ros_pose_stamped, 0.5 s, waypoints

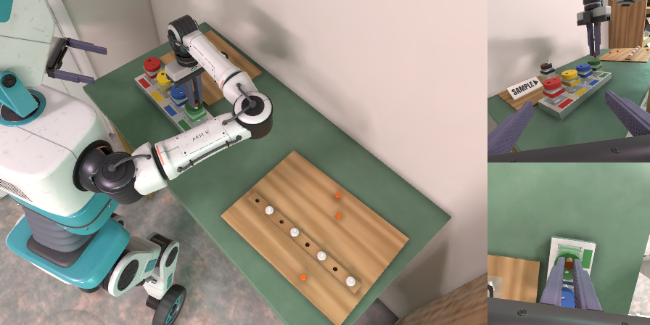R 441 -174 126, 0 0 -100, -91 42 0, 16. L 444 202 119, 33 -92 -21, -94 -33 0, 128. Base. Camera -199 -640 996, 48 23 -84, 43 -90 0
right_pose: {position: {x: 0.4409, y: -0.1743, z: 0.1260}, orientation: {x: -0.537, y: 0.843, z: -0.002, w: 0.001}}
right_gripper: {position: 0.0156}
left_pose: {position: {x: 0.4441, y: 0.2024, z: 0.1185}, orientation: {x: 0.635, y: -0.449, z: 0.514, w: 0.363}}
left_gripper: {position: 0.1280}
base: {forward: 0.0000, left: 0.0000, turn_left: 0.000}

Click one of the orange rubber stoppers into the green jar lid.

right_pose: {position: {x: 0.4413, y: -0.1749, z: 0.1200}, orientation: {x: -0.532, y: 0.847, z: -0.001, w: -0.002}}
right_gripper: {position: 0.0087}
left_pose: {position: {x: 0.4441, y: 0.2025, z: 0.1182}, orientation: {x: 0.635, y: -0.448, z: 0.514, w: 0.363}}
